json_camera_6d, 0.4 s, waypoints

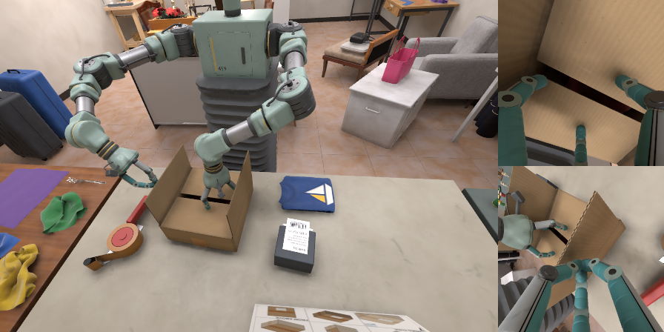R -321 54 748, 68 62 40, -70 36 62, 0, tips 0 -4 146, 5 4 147, -5 4 146. L -102 109 821, 7 70 71, -69 55 -47, 111, tips 0 63 146, 55 -32 147, -55 -32 147. Base. Camera 1561, -7 -70 -71
{"right": {"position": [-0.321, 0.054, 0.748], "rotation": [-0.241, 0.702, -0.670, -0.696, 0.356, 0.624], "gripper": 0.000, "thumb": [0.000, -0.004, 0.146], "index": [0.005, 0.004, 0.147], "middle": [-0.005, 0.004, 0.146]}, "left": {"position": [-0.102, 0.109, 0.821], "rotation": [0.723, 0.459, -0.517, -0.688, 0.550, -0.474], "gripper": 0.111, "thumb": [0.000, 0.063, 0.146], "index": [0.055, -0.032, 0.147], "middle": [-0.055, -0.032, 0.147]}, "base": [0.000, 0.000, 0.000]}

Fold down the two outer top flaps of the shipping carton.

{"right": {"position": [-0.317, 0.055, 0.747], "rotation": [-0.241, 0.702, -0.670, -0.697, 0.355, 0.623], "gripper": 0.040, "thumb": [0.000, 0.022, 0.127], "index": [-0.027, -0.016, 0.116], "middle": [0.026, -0.015, 0.117]}, "left": {"position": [-0.102, 0.112, 0.823], "rotation": [0.721, 0.456, -0.522, -0.689, 0.550, -0.472], "gripper": 0.112, "thumb": [0.000, 0.064, 0.147], "index": [0.054, -0.032, 0.147], "middle": [-0.056, -0.031, 0.147]}, "base": [0.000, 0.000, 0.000]}
